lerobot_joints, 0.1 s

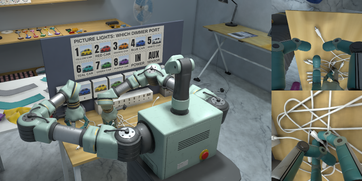R joints 100 -7 -119 77 -122 93 100, 555 32 21, 31 -29 -91, -67 61 -42, 20, tips 0 28 100, 9 6 148, -14 5 150. L joints 95 52 -89 109 -123 114 49, 465 271 108, 0 0 -100, 87 49 0, 28, tips 0 22 132, 19 -11 132, -19 -11 133. Torso joints 281. Base. Camera -627 583 924, 76 -45 -47, -51 -86 0
{"right_j1.pos": 99.8, "right_j2.pos": -7.4, "right_j3.pos": -118.9, "right_j4.pos": 76.9, "right_j5.pos": -121.7, "right_j6.pos": 92.7, "right_j7.pos": 99.7, "right_grip.pos": 14, "right_thumb_x.pos": 0.0, "right_thumb_y.pos": 28.0, "right_thumb_z.pos": 99.6, "right_index_x.pos": 9.0, "right_index_y.pos": 5.8, "right_index_z.pos": 148.4, "right_middle_x.pos": -13.9, "right_middle_y.pos": 5.4, "right_middle_z.pos": 150.2, "left_j1.pos": 95.1, "left_j2.pos": 52.1, "left_j3.pos": -89.4, "left_j4.pos": 109.5, "left_j5.pos": -123.4, "left_j6.pos": 114.3, "left_j7.pos": 48.9, "left_grip.pos": 20, "left_thumb_x.pos": 0.0, "left_thumb_y.pos": 22.0, "left_thumb_z.pos": 132.4, "left_index_x.pos": 19.1, "left_index_y.pos": -10.5, "left_index_z.pos": 132.2, "left_middle_x.pos": -19.2, "left_middle_y.pos": -11.2, "left_middle_z.pos": 132.7, "t1.pos": 280.8, "forward.pos": 0.0, "left.pos": 0.0, "turn_left.pos": 0.0}

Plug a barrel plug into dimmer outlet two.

{"right_j1.pos": 99.9, "right_j2.pos": -7.5, "right_j3.pos": -118.9, "right_j4.pos": 77.0, "right_j5.pos": -121.6, "right_j6.pos": 92.9, "right_j7.pos": 99.8, "right_grip.pos": 3, "right_thumb_x.pos": 0.0, "right_thumb_y.pos": 28.0, "right_thumb_z.pos": 99.6, "right_index_x.pos": -4.0, "right_index_y.pos": 5.4, "right_index_z.pos": 142.7, "right_middle_x.pos": -6.9, "right_middle_y.pos": 4.8, "right_middle_z.pos": 148.1, "left_j1.pos": 95.1, "left_j2.pos": 52.1, "left_j3.pos": -89.4, "left_j4.pos": 109.4, "left_j5.pos": -123.4, "left_j6.pos": 114.3, "left_j7.pos": 48.8, "left_grip.pos": 20, "left_thumb_x.pos": 0.0, "left_thumb_y.pos": 21.9, "left_thumb_z.pos": 132.4, "left_index_x.pos": 19.2, "left_index_y.pos": -10.5, "left_index_z.pos": 132.2, "left_middle_x.pos": -19.3, "left_middle_y.pos": -11.3, "left_middle_z.pos": 132.6, "t1.pos": 280.7, "forward.pos": 0.0, "left.pos": 0.0, "turn_left.pos": 0.0}
